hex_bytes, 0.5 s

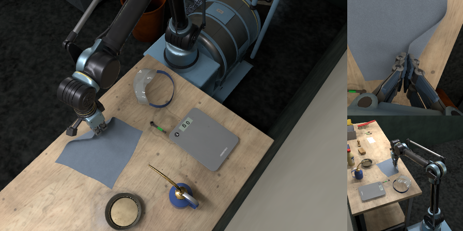R -269 900 367, 0 100 0, -72 0 70, 2. Camera 1858, 0 91 42, 100 0 0

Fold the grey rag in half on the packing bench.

76D55284480F80D38CFFF
